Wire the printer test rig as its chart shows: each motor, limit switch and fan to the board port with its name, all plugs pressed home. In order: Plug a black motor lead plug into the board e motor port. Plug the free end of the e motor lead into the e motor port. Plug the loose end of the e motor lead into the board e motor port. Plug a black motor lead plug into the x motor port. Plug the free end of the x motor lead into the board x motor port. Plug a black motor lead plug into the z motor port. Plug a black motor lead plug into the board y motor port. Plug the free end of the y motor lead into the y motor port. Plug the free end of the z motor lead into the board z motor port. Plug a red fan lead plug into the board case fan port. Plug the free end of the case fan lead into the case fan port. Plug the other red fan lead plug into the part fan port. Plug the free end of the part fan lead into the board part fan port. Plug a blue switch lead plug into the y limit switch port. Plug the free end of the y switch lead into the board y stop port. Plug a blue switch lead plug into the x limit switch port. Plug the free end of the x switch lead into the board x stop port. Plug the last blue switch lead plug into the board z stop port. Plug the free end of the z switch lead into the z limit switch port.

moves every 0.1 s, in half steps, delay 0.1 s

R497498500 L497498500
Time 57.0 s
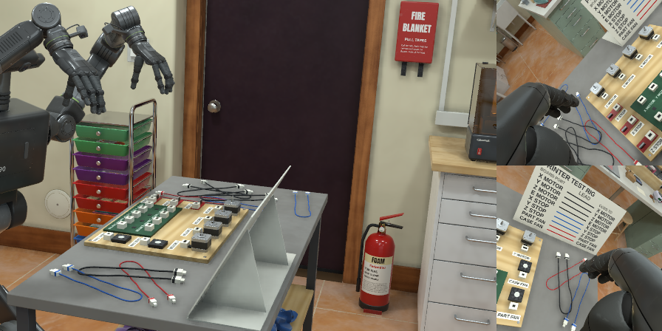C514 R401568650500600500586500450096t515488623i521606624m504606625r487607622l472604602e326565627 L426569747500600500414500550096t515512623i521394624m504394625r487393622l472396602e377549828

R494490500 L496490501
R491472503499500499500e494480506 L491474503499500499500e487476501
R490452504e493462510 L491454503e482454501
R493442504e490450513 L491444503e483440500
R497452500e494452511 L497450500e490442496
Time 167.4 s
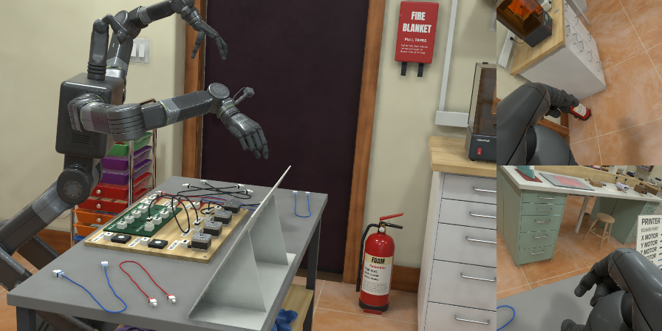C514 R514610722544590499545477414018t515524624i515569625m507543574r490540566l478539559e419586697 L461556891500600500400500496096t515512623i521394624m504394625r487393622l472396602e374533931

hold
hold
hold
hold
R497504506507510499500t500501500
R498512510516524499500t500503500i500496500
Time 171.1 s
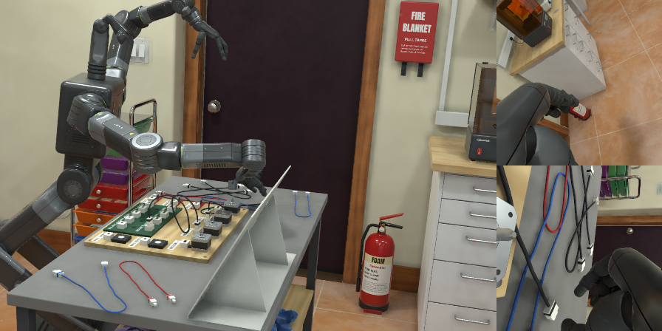C514 R514645744551573544435500576017t515524624i515569625m506543575r490540566l478539559e432610710 L461556891500600500400500497096t515512623i521394624m504394625r487393622l472396602e374533931

R513538510
R508532509501500499500
R503518506
R499508501
hold
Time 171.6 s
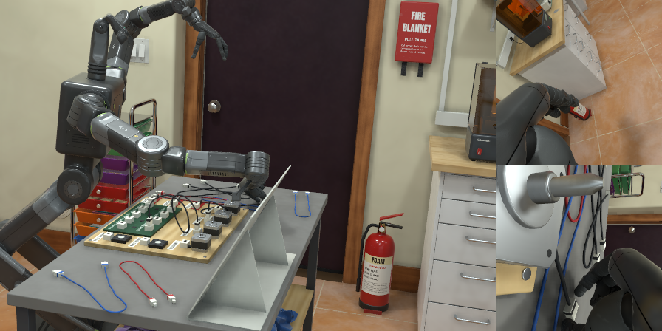C514 R517653746552573545435500576017t515524624i515569625m506543575r490540566l478539559e435614714 L462556891500600500400500497096t515512623i521394624m504394625r487393622l472396602e374533931

Rt500503500i500497500m500500499
Rt501509498i501492498m500500498r500500498l501501498
Rt502517496i502484496m500500497r500500497
Rt503522493i504477492m500500497l501500497
Ri503482494m500500497r500500497l501500498
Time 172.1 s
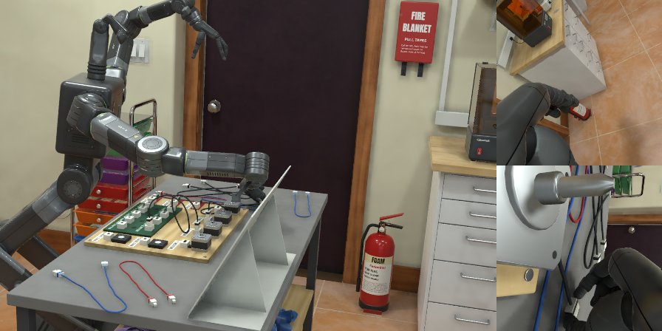C514 R517654746552573545435500576007t515532622i516563624m506543572r490540564l479540558e435614714 L461556891500600500400500497096t515512623i521394624m504394625r487393622l472396602e374533931

Rt502517495i503482494m500500497r500500497l500500498
Rm500500497l500500498
R499498499t502518494i502481493m500500497r500500497l500500498
R499488499t502519494i502480493m500500497l500501498
R500470500
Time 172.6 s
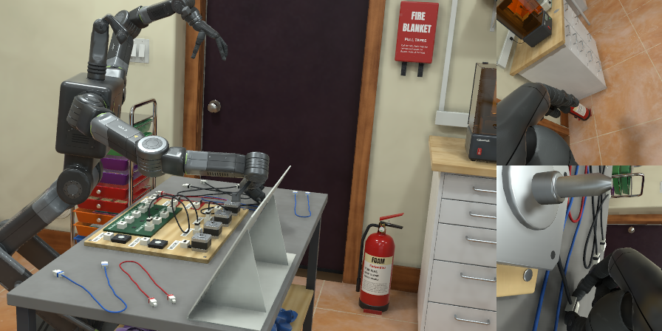C514 R517653746552573545435500576004t515533623i516562624m506543568r490540561l479540555e435614714 L461556891500600500400500497096t515512623i521394624m504394625r487393622l472396602e374533931

R500440500t501513496i502487496m500500497r500501497l500501498
R497416500t501507498i501493498l500501498
R497402500m500501498
R496400501r500501499l500501498
R496400501m500501499
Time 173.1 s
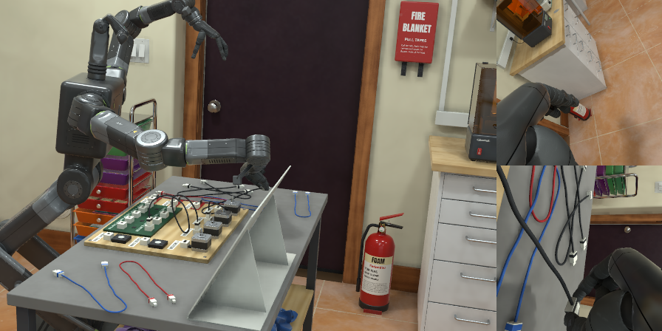C514 R517639746552573545435500576005t515532623i515562625m506543564r490541557l478541552e435608713 L461556891500600500400500497096t515512623i521394624m504394625r487393622l472396602e374533931

R497402500
R499420499m500501499r500502499
R499442501
R499468501
hold
